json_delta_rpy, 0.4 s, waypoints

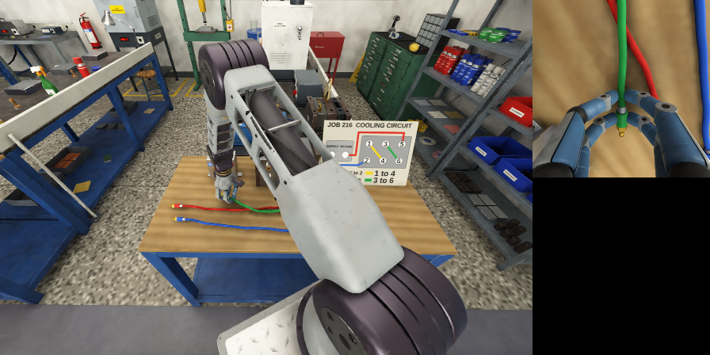R 770 62 849, 0 0 -100, -62 78 0, 6, tips 18 -10 148, 18 11 147, -18 14 146, -18 -13 145. Base. Head -25 45. Camera 175 156 1547, 64 -30 -71, -42 -91 0

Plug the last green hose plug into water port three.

{"arm": {"position": {"x": -26.8, "y": -58.8, "z": 52.2}, "rotation": {"roll": -0.1, "pitch": -0.6, "yaw": -17.0}, "grip": 0.00, "thumb": {"thumb_x": 0.0, "thumb_y": 30.1, "thumb_z": -17.5}, "index": {"index_x": 0.0, "index_y": -37.8, "index_z": -24.5}, "middle": {"middle_x": 0.0, "middle_y": -35.2, "middle_z": -20.6}, "ring": {"ring_x": 0.0, "ring_y": 33.4, "ring_z": -19.3}}, "base": {"forward": -0.1, "left": -0.3, "turn_left": 0.0}, "head": {"pan": -0.1, "tilt": 0.0}}
